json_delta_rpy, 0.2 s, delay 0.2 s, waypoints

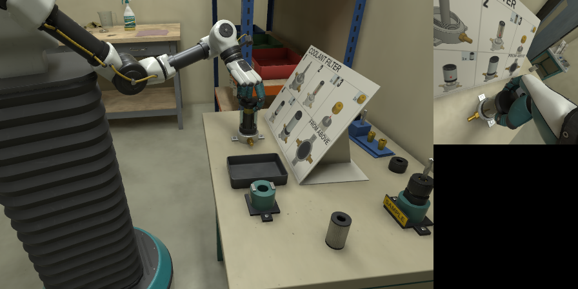R 563 -226 128, -1 0 -100, 30 -95 -1, 51, tips 16 14 124, 23 80 125, 6 80 125, -10 40 64, -21 40 58. Base. Camera 109 -951 491, 36 78 -52, 90 -43 -2

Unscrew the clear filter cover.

{"arm": {"position": {"x": -0.1, "y": -0.4, "z": 0.0}, "rotation": {"roll": -0.3, "pitch": -0.2, "yaw": 28.8}, "grip": 0.38, "thumb": {"thumb_x": 0.5, "thumb_y": 26.4, "thumb_z": -5.0}, "index": {"index_x": -1.1, "index_y": -15.0, "index_z": -2.0}, "middle": {"middle_x": 0.0, "middle_y": -15.0, "middle_z": -2.9}, "ring": {"ring_x": 0.0, "ring_y": 0.0, "ring_z": -3.0}, "little": {"little_x": 0.7, "little_y": -0.3, "little_z": -2.1}}}
